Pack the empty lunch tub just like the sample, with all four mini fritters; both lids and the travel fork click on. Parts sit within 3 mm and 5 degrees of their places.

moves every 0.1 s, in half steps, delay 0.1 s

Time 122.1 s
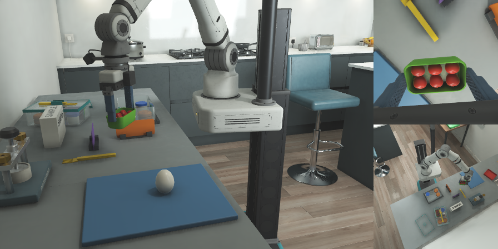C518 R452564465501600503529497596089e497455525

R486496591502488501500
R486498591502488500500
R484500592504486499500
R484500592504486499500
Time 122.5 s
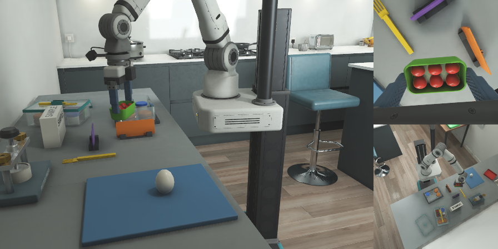C518 R449564484501600503519496598089e498450535

R485498594502486500500
R485498594502486500500
R484498592502488501500
R484498590504488501500
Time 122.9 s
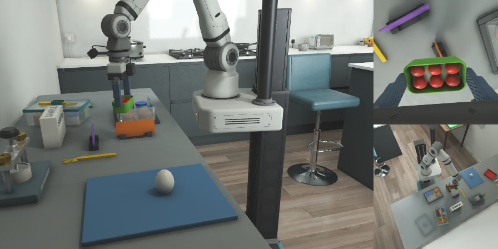C518 R445564504501600505509495599089e499446545

R484498590504486499500
R484500590502486500500
R482500590502486500500
R484498590502488500500
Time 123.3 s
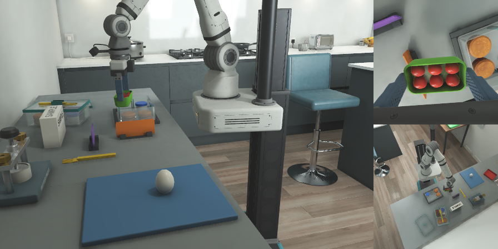C518 R442564522500600506500494600089e501443553

R484498592504488499500
R484500592504486501500
R484498590502486501500
R484498590502486501500
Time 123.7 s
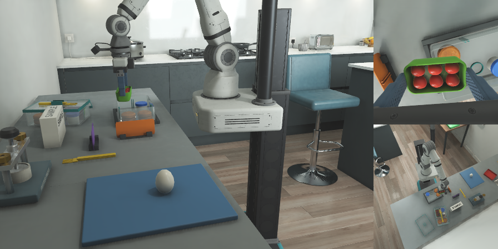C518 R438564541500600508490492599089e502441560

R482498592502486500500
R481500595504488499500
R481502595504488499500
R486508579502488501500
